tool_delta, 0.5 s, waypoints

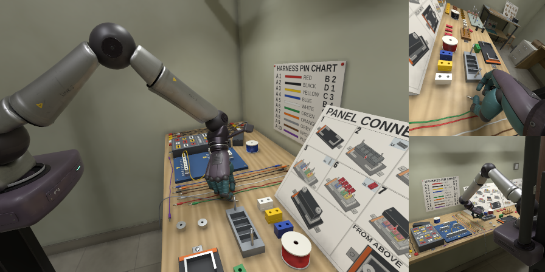R 39 377 476, 21 97 -8, -33 0 -94, 4, tips 17 33 106, 18 61 108, 6 43 75, -10 40 66, -21 39 59. Base. Camera 405, -4 35 94, 99 12 0

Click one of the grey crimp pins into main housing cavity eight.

R488501527501500497501t500500500i500499500m500500499r500500499l500500500
